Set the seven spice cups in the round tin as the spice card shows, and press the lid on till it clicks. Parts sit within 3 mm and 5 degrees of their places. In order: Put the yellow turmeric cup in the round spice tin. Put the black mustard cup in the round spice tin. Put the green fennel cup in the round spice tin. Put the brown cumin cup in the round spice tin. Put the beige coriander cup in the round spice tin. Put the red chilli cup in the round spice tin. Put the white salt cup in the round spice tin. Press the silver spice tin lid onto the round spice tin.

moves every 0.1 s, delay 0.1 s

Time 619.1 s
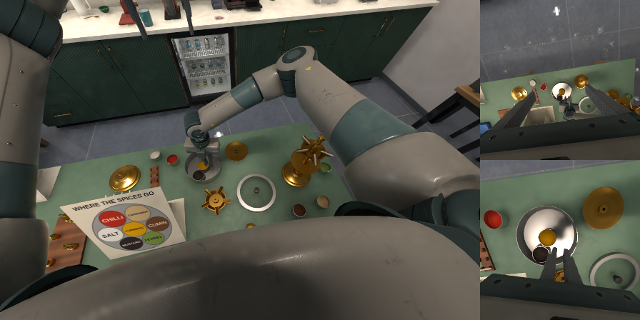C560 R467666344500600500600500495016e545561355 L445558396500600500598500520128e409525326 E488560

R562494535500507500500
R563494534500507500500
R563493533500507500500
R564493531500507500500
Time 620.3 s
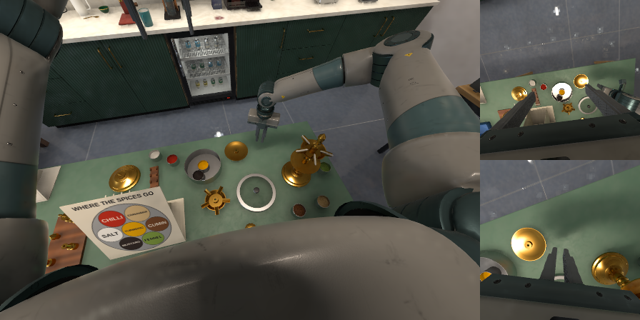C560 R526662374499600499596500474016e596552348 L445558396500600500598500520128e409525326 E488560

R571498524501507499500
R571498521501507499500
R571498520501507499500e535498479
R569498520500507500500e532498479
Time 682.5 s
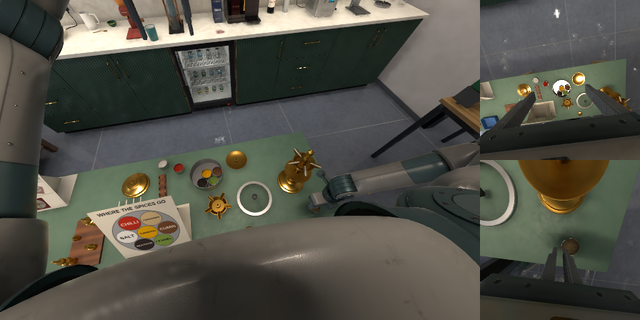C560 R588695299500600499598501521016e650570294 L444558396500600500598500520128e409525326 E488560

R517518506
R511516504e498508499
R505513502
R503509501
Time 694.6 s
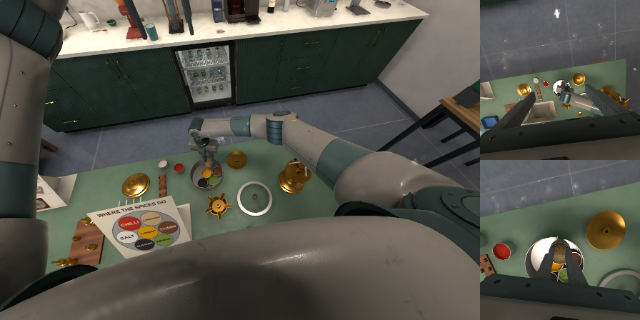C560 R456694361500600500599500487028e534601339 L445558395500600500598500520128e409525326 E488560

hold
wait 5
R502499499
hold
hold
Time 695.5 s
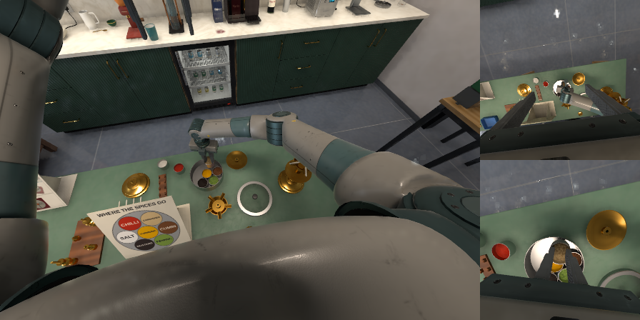C560 R456695361500600500599500487028e534601339 L445558395500600500598500520128e409525326 E488560

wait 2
R501500499
R501502499
R501505499
R500508499
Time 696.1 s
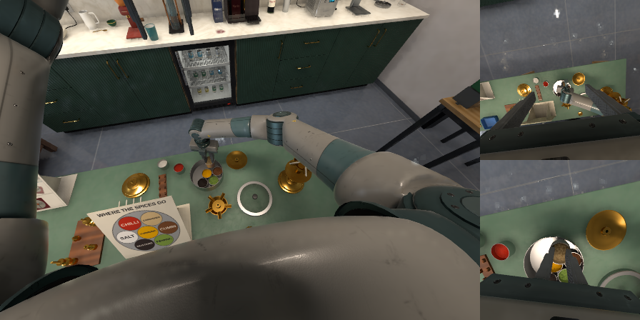C560 R457695361500600500599500487028e535602339 L445558395500600500598500520128e409525326 E488560

R500511500
R500514500
R501515500
R501515500
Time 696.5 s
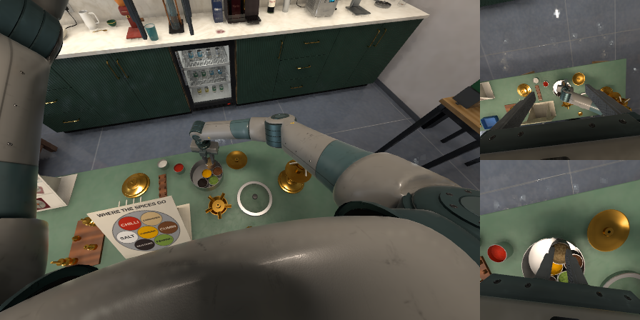C560 R456699362500600500599499487028e533604337 L445558395500600500598500520128e409525326 E488560

R501514499
R501513499
R501512499
R501510500
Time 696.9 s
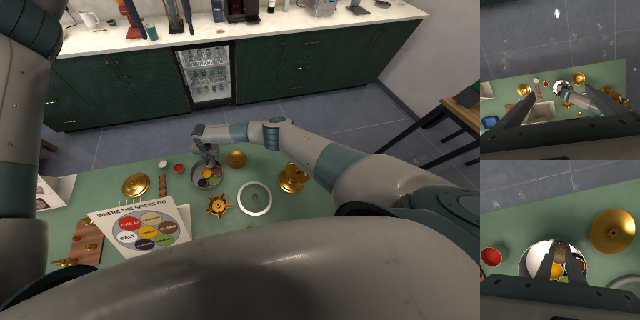C560 R457704362500600500599500487028e531606335 L445558395500600500598500520128e409525326 E488560

R501507499
hold
R501501499
hold
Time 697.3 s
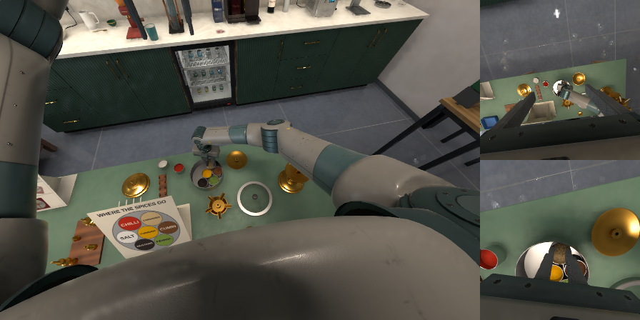C560 R457707362500600500599500487028e531606335 L445558395500600500598500520128e409525326 E488560

hold
R501500499500500500490
R501500499500500500490
R501500499500500500490
hold
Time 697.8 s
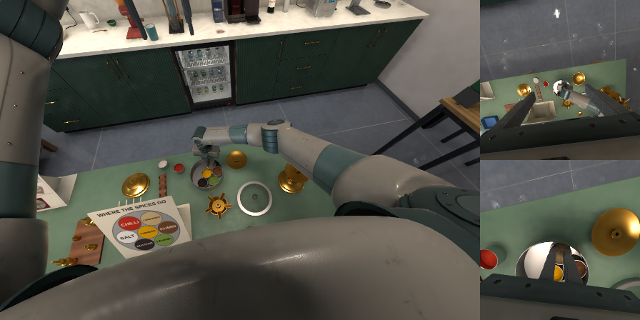C560 R457707362500600500599500487018e531607335 L445558396500600500598500520128e409525326 E488560

hold
R501496498
R501493498
R501487498
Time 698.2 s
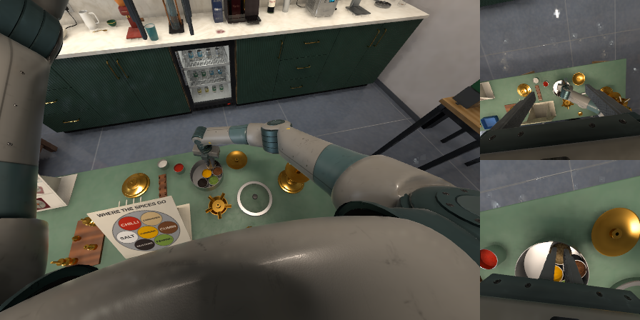C560 R457706362500600500599500487018e531606335 L445558395500600500598500520128e409525326 E488560

R501482499
R501476498e506494506
R502472498
R501472497
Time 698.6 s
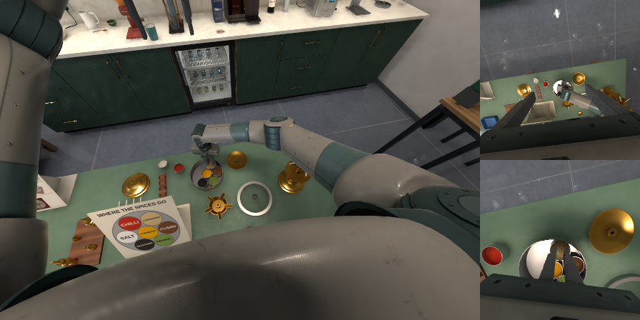C560 R457701361500600500599500487018e533605336 L445558395500600500598500520128e409525326 E488560

R501475498
R501481499
R501485500
hold
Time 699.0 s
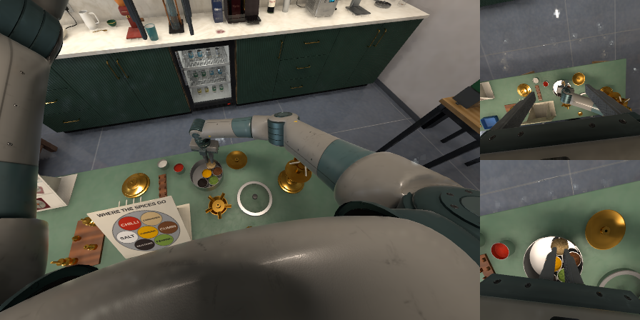C560 R457693361500600500599500487018e536601339 L445558395500600500598500520128e409525326 E488560

hold
hold
hold
R503497498
R505495495
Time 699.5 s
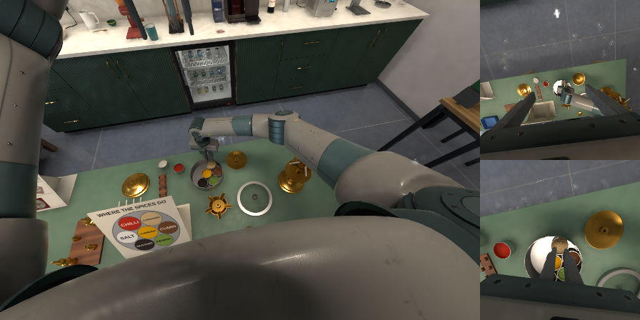C560 R457692361500600500599500487018e536601339 L445558395500600500598500520128e409525326 E488560

R511492491500501500500
R517490487
R524487482
R529484478500501500503
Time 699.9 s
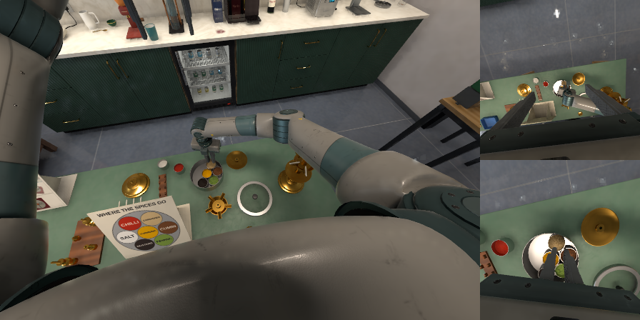C560 R460690359500600500599500486018e540601340 L445558395500600500598500520128e409525326 E488560

R536482473
R542481470500502500507
R546480466499502500500
R548480464499502500505
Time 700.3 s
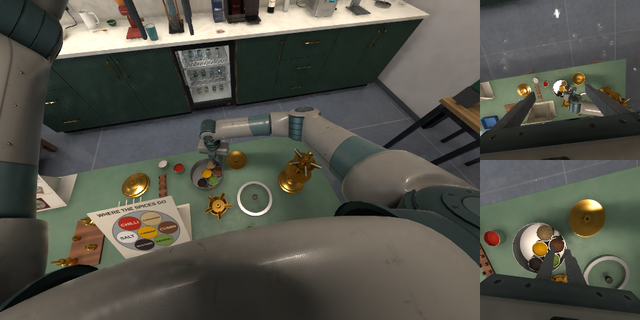C560 R473684349500600501599500484025e557600342 L445558395500600500598500520128e409525326 E488560

R549481464499502499500
R550483465499502499505
R550486465499502499500
R550489465499502499505
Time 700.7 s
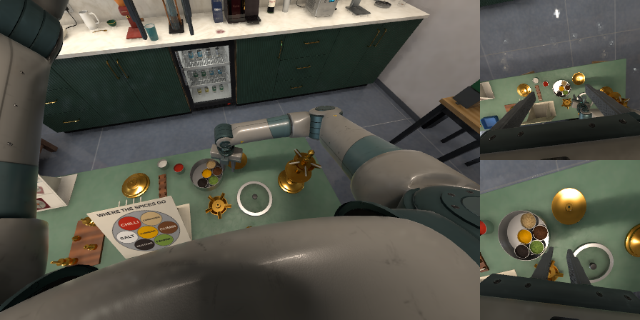C560 R487679340500600501598500482035e569599342 L445558395500600500598500520128e409525326 E488560

R547491465499502499500
R544493465499502499504
R541494465
R538495465500502500500
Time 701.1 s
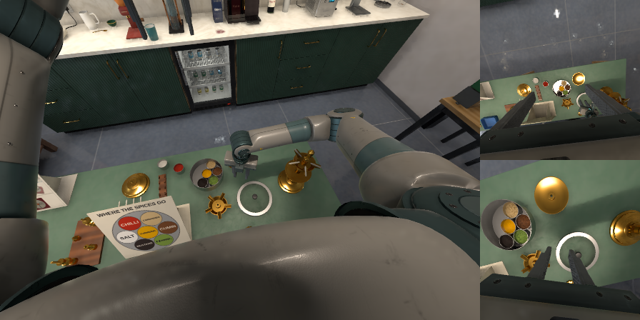C560 R503676327500600500598500480044e586598338 L444558396500600500598500520128e409525326 E488560

R534497468
R530498473
R525499479
R521499482499501499500
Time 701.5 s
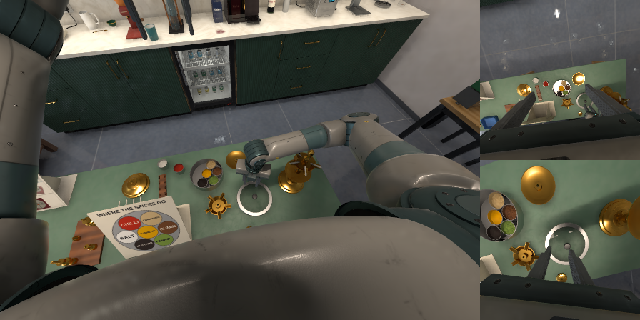C560 R513675319499600500598501479044e596599334 L444558396500600500598500520128e409525326 E488560

R515500486
R510500490
R505500493
hold
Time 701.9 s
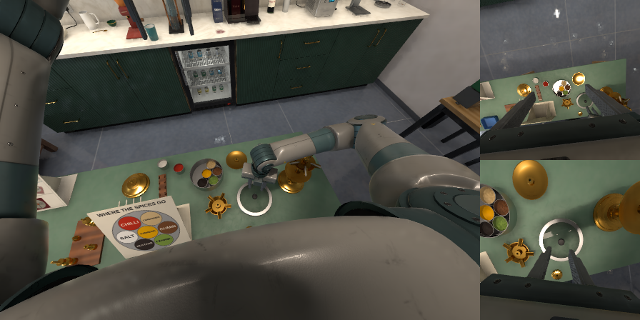C560 R517675315500600500598500478044e599599332 L444558396500600500598500520128e409525326 E488560

hold
hold
R500499499
hold
hold
R499499499
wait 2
L498502496500500500497
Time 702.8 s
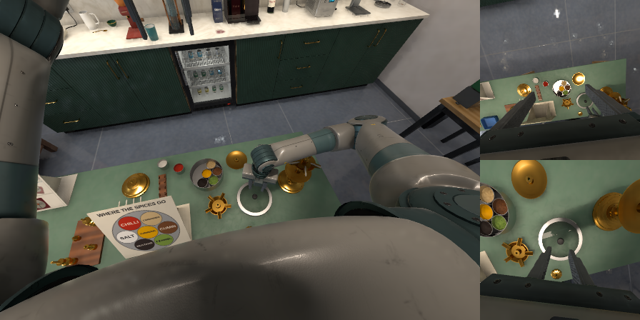C560 R518675315500600500598500478044e600599332 L444558396500600500598500520128e409525326 E488560

L496506494500499500490e493502498
L493512490e483503494
L491518486500499500489e476504492
L487526482500498500500e468505489
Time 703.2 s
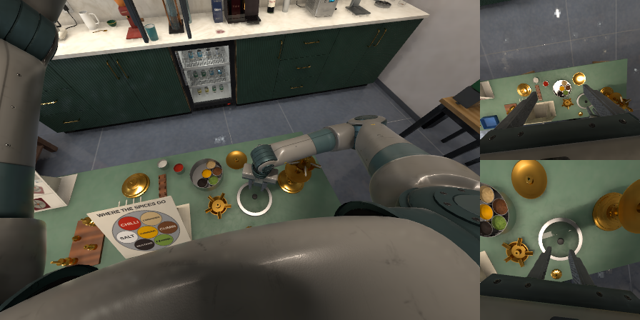C560 R517675315500600499598500478044e599599332 L443561394499600500598501521107e404526325 E488560

L484534479500498499485e462505486
L480542475500497499500e456506482
L477548472500496499485e454513480
L476552470500496499500e456523481
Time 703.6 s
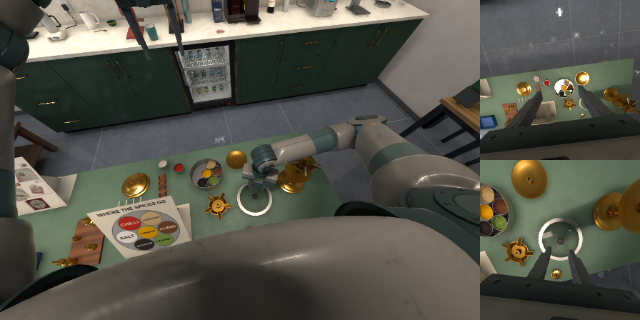C560 R517675315500600500598500478044e600599332 L437573387499600501597500524077e390528319 E488560

L477555469499496499485e459531481
L477557471499496499500e463533481
L477556472499496500485
R500500499 L477556473500496500500
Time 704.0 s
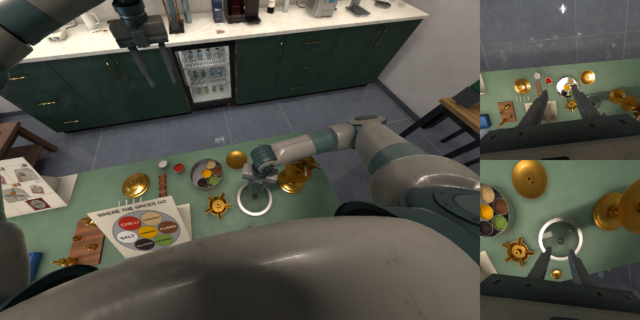C560 R518675315500600500598500478044e600599332 L431589379500600500596500528049e380535314 E488560

L477556473500496500485
L477556475500496500500
L478557477500496500484
L480558477500496500500
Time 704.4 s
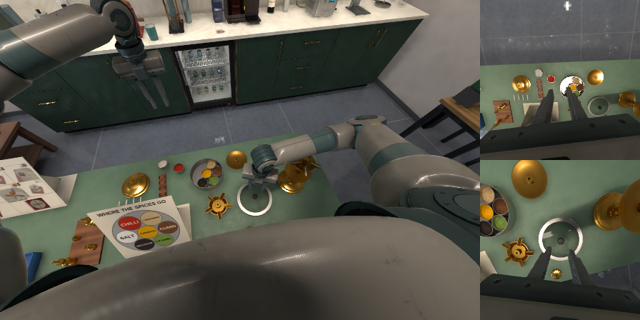C560 R518675315500600500598500478044e600599332 L423608372500600500595500532018e369545307 E488560

L482559477500496500500e482530481
L483561478500496500500e485531482
L485563481500497499500e488529484
L486564482500496499500e491532485
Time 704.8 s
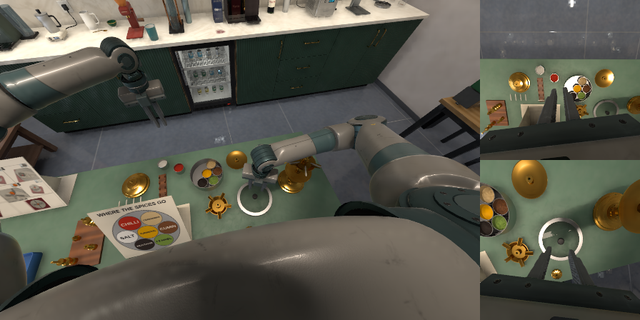C560 R518675315500600500598500478044e600599332 L417630364500600500593500537016e362558299 E488560

L487563484500496500500
L488562485500496500500
L489562487500496500500
L491560489
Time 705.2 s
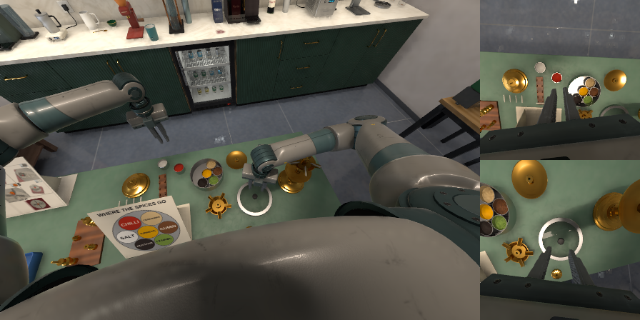C560 R518675315500600500598500478044e600599332 L413648360500600500592500540016e360565296 E488560

L492556492501497500500
L494551494501497500500e505525496
L495546496501497500500
L497538497
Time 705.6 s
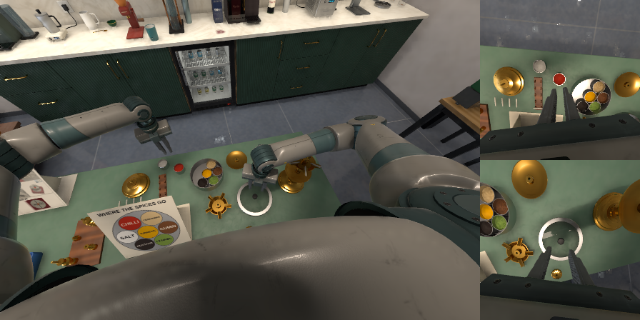C560 R518675315500600500598500478044e600599332 L410666358500600500590500544016e360575293 E488560

L499531498500498500500
L500522499
L500515498
L500508498
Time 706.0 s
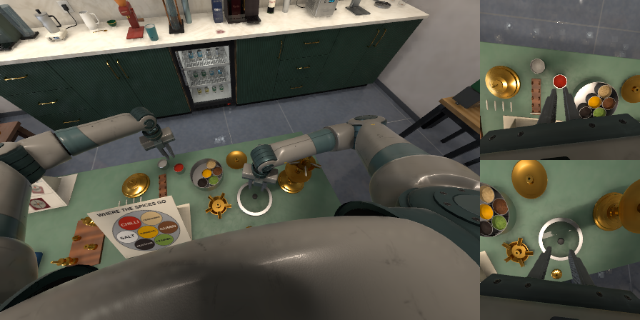C560 R518675315500600500598500478044e600599332 L410677358500600500589500545016e362581293 E488560

hold
hold
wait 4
L501498498
hold
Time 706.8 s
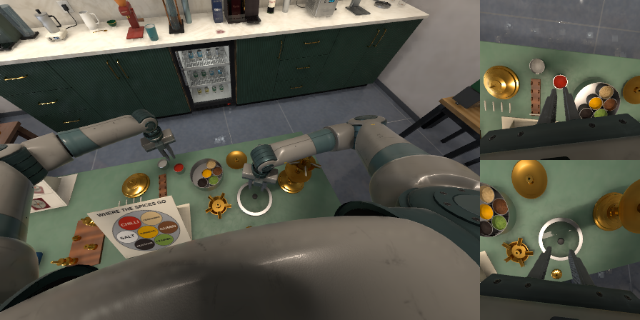C560 R518675315500600500598500478044e600599332 L410678357500600500589500546016e362582292 E488560

hold
L500498499
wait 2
L500502499
L500506499
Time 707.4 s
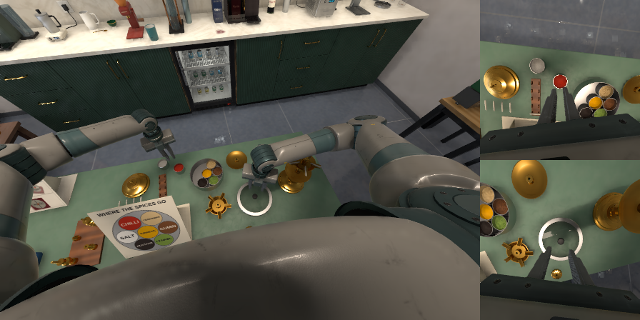C560 R518675315500600500598500478044e600599332 L410678357500600500589500546016e362582292 E488560

L501513499
L502519498
L502527498
L502533498e512517504
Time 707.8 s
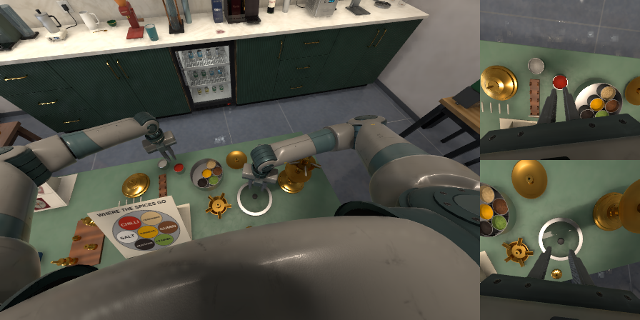C560 R518675315500600500598500478044e600599332 L410682357500600500589500546016e363584292 E488560

L502535499e513517504
L501533500
L501529500
L501526499
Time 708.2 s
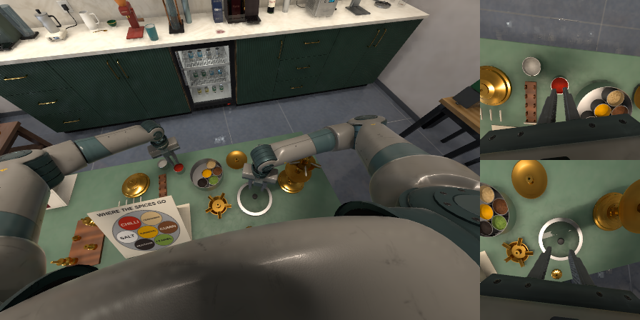C560 R518675315500600500598500478044e600599332 L410694357500600499589500546016e368590293 E488560

L500521500
L499518500
L500513501
L501509501
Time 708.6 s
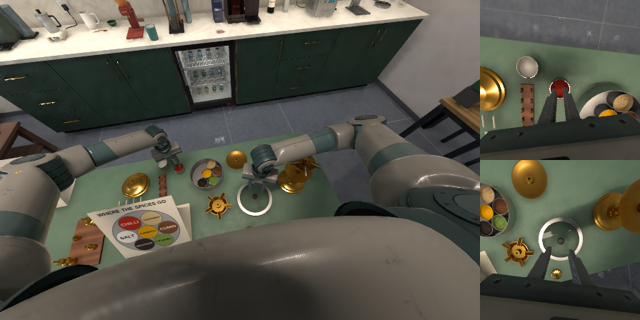C560 R518675315500600500598500478044e600599332 L410701358500600499589500546016e370594293 E488560

hold
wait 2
L500499499
hold
hold
